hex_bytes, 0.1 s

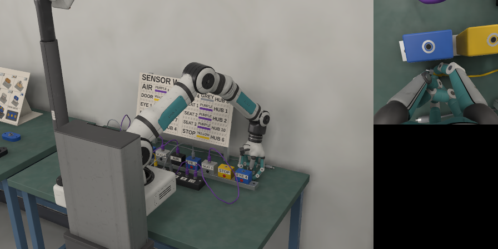R 230 1016 1744, -19 95 -24, -1 24 97, 24, tips 0 23 109, 8 -5 143, -16 -18 82, -9 8 145, -23 -8 147. Base. Camera 1034, -1 40 91, 100 3 0

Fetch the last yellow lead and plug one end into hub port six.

8227D77487D87DB800F1A800800800800800800800800800800800800800800800800800800
